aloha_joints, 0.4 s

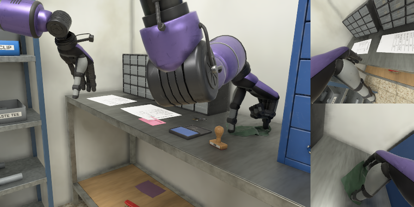R joints 7 16 19 89 -14 -74 49, 644 -791 904, 0 0 -100, 40 -92 0, 98, tips 27 -3 217, 26 167 219, 11 76 130, -17 70 116, -37 69 104. L joints 62 13 -92 88 25 -75 85, 764 -25 1008, 0 0 -100, -100 0 0, 168, tips 26 19 216, 37 -182 218, 7 -183 219, -22 -184 213, -49 -181 180. Torso joints 793. Camera -349 -502 1207, 97 11 -22, 11 -99 1
[1.090, 0.234, -1.599, 1.528, 0.441, -1.307, 1.480, 1.00, 0.026, 0.019, 0.216, 0.037, -0.182, 0.218, 0.007, -0.183, 0.219, -0.022, -0.184, 0.213, -0.049, -0.181, 0.180, 0.117, 0.283, 0.339, 1.547, -0.239, -1.296, 0.853, 0.58, 0.027, -0.003, 0.217, 0.026, 0.167, 0.219, 0.011, 0.076, 0.130, -0.017, 0.070, 0.116, -0.037, 0.069, 0.104, 0.793]

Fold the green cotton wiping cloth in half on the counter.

[1.090, 0.234, -1.599, 1.527, 0.441, -1.306, 1.480, 1.00, 0.026, 0.019, 0.216, 0.037, -0.182, 0.218, 0.007, -0.183, 0.219, -0.022, -0.184, 0.213, -0.049, -0.181, 0.180, 0.105, 0.280, 0.349, 1.553, -0.243, -1.294, 0.862, 0.66, 0.026, -0.010, 0.217, 0.026, 0.174, 0.219, 0.011, 0.076, 0.129, -0.017, 0.070, 0.116, -0.037, 0.069, 0.104, 0.793]
